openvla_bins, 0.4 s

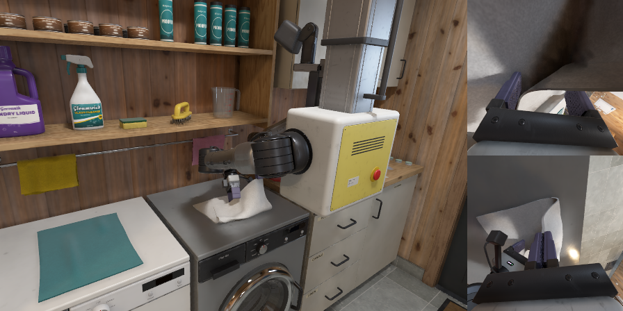R 123 98 1306, 9 99 13, 55 6 -83, 3. L 3 205 1315, 14 92 -38, 21 -40 -89, 76. Base. Camera 653, 4 -95 -31

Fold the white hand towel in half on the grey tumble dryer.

128 128 128 128 128 128 0 116 137 116 127 127 128 140 128 128 128
